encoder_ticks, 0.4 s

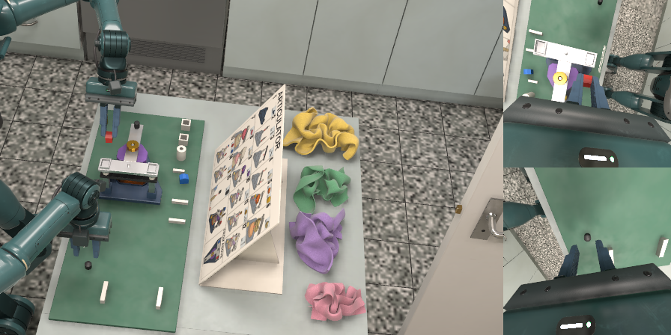R joints 82 56 -84 120 -95 92 -28, 391 -219 72, 0 0 -100, 100 1 0, 32. L joints 94 42 -83 115 -75 72 -17, 397 51 178, 0 -45 -89, -100 -1 1, 15. Torso joints 384. Base. Camera 672 -1226 1543, 4 66 -75, 99 6 10
2978,2690,1092,3409,971,3091,1733,32,3122,2530,1105,3353,1197,2869,1853,15,384,0,0,2048

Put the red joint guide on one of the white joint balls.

2979,2690,1093,3410,973,3091,1733,32,3112,2434,1079,3327,1145,2828,1918,0,383,0,0,2048
